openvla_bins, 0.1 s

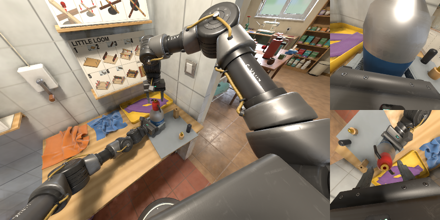R -56 -59 645, 0 71 70, -98 13 -13, 66. L -48 71 787, 64 -41 65, 76 46 -46, 92. Base. Head -22 45. Camera 669, 0 -71 -70

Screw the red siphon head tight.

128 128 128 128 100 101 154 128 128 128 128 128 128 185 128 128 128 128 128
